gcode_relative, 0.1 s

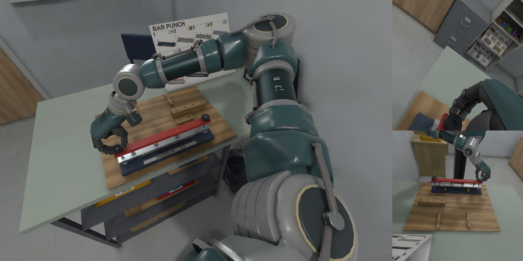R 490 -126 911, -1 0 -100, 42 91 -1, 21, tips 14 28 124, 24 65 126, 6 64 124, -10 40 58, -21 40 52. Base. Camera 105 -62 1346, 43 -48 -76, -75 -67 0

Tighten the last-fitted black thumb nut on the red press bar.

G91 G1 X-0.5 Y-0.3 Z0.0 A0.1 B0.2 C-6.6 S6.2
M100 (ring) 0.1 0.8 -1.5
M100 (little) -0.3 0.9 -1.0
